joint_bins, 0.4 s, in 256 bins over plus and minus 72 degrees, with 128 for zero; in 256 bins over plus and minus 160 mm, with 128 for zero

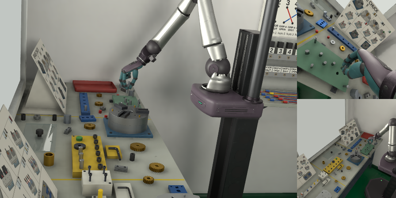R joints 44 24 0 121 78 25 -114, 424 -220 95, 1 0 -100, 100 0 1, 4, tips 16 37 124, 23 55 125, 6 57 125, -11 42 56, -22 42 51. Torso joints 705. Base. Camera 830 1627 631, -26 -92 -30, -97 23 11

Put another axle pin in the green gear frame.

130 132 130 129 137 126 117 0 128 128 128 128 128 128 128 128 128 128 128 128 128 128 128 128 128 128 128
